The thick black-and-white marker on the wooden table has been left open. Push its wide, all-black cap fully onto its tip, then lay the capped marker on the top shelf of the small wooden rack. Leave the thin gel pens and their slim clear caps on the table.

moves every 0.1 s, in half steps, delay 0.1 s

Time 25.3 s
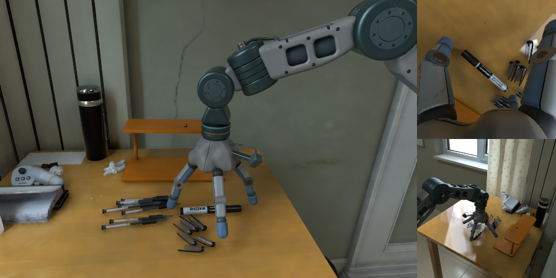C524 R510601387501600500401500488161t500407657i624500638m500593657r376500638e575506376

R501512502
R500512500
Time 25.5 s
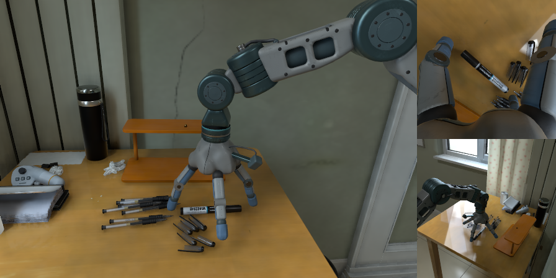C524 R510602387501600500401501488161t500407657i624500638m500593657r376500638e574507376

R500510500
R500510500
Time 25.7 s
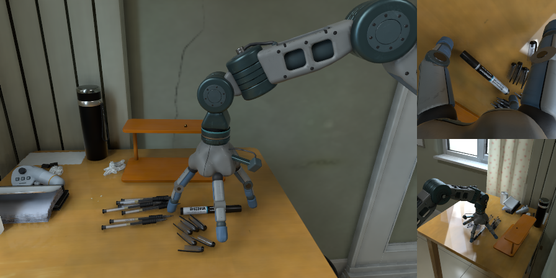C524 R510603387501600500401501488161t500407657i624500638m500593657r376500638e574507376

R500508500
R502506499
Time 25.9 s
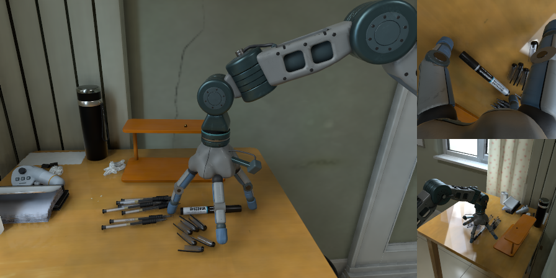C524 R510604387501600500401500488161t500407657i624500638m500593657r376500638e574508376

R502506499
R500508500
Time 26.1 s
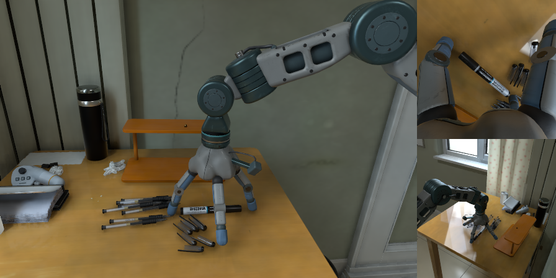C524 R510605387500600500401500488161t500407657i624500638m500593657r376500638e574508376

R500508500
R500500500
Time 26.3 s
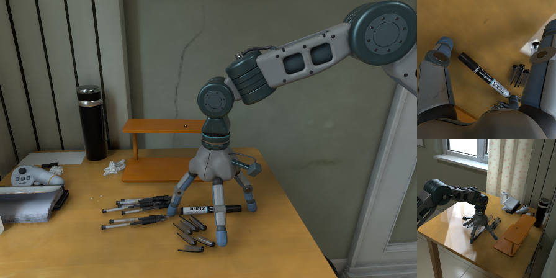C524 R510606387500600500401500488161t500407657i624500638m500593657r376500638e573508376

hold
hold
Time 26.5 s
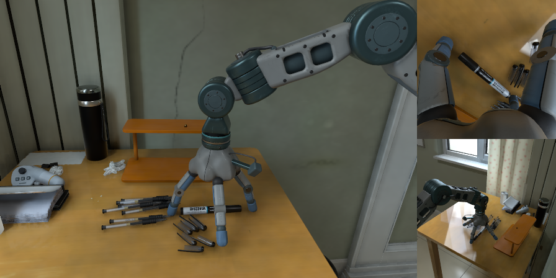C524 R510605387500600500401500488161t500406657i624500638m500593657r376500638e573508376

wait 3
R500498500t500503500m500496500
Rt500512500m500487500
R500498500t500512500
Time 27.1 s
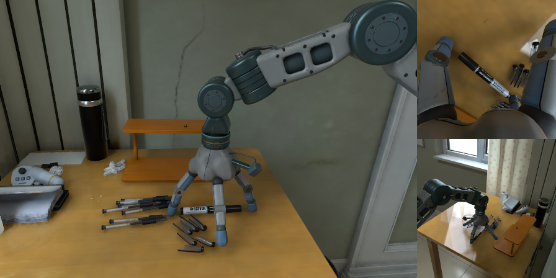C524 R510605387500600500401500488161t500407657i624500638m500593657r376500638e573508376

Rt500511500m500488500
Rt500511500m500488500
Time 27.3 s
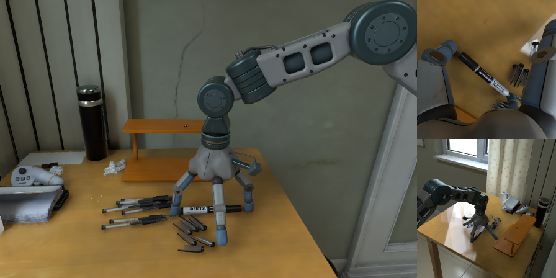C524 R510605387500600500401500488148t500417658i624500638m500584658r376500638e574508376

Rt500512500m500488500
Rt500505501m500491502r501500501
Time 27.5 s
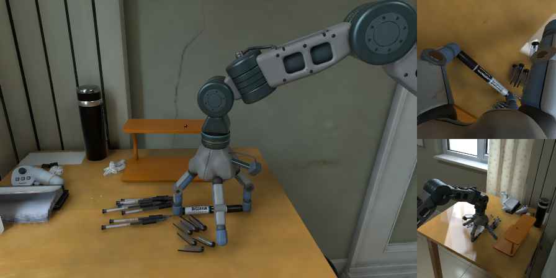C524 R510605387500600500401500488138t500422658i624500638m500578657r376500638e573508376

Rt500516502i497500503m500470502r503500503
Rt500529500i494500505m500450497r507500506
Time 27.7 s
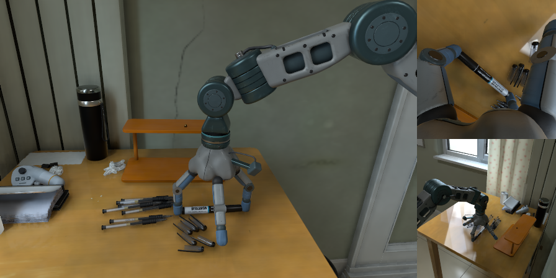C524 R510605387500600500401500488135t500424657i624500638m500578657r376500638e573508376

Rt500534499i493500506m500447494r507500506
Rt500536498i493500505m500446493r507500505
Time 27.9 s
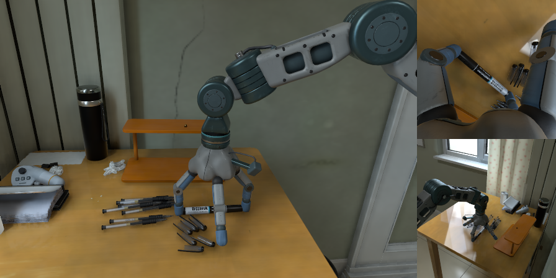C524 R510605387500600500401500488133t500424658i621500641m500576658r379500641e573508376

Ri493500505m500445492r507500505
Ri493500505r507500505
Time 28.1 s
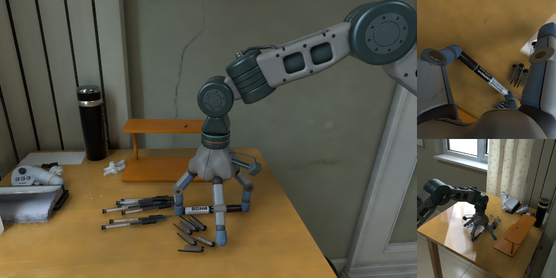C524 R510605387500600500401500488132t500425657i617500644m500576658r383500644e573508376

Rt500532500i508500493r492500493
Ri511500491r489500491
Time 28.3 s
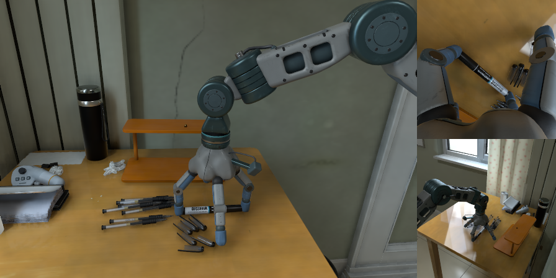C524 R510605387500600500401500488132t500425657i613500647m500576658r387500647e573508376

Ri511500491r489500491
Ri507500493m500446493r493500493
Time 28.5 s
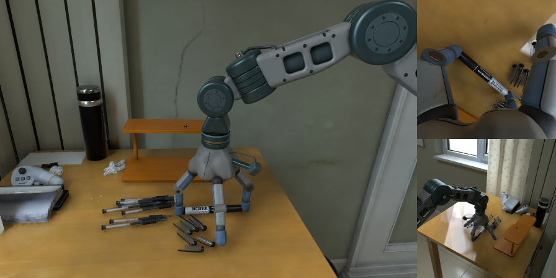C524 R510605387500600500401500488132t500425658i619500642m500576658r381500642e573508376

Ri504500496r496500496
hold
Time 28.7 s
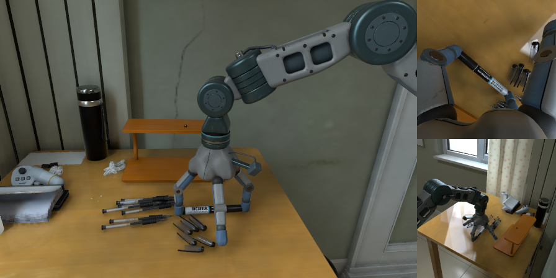C524 R510605387500600500401500488132t500425658i624500638m500576658r376500638e573508376

hold
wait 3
R501478502
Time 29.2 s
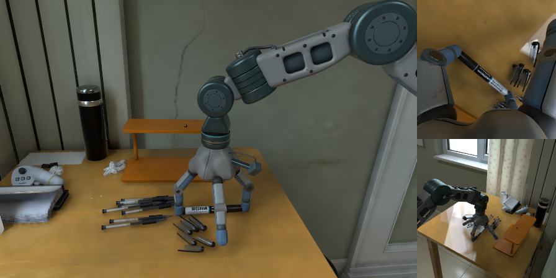C524 R510605387500600500401500488132t500425658i626500636m500576658r374500636e573508376

R502456504503500501500
R500428511512498502500
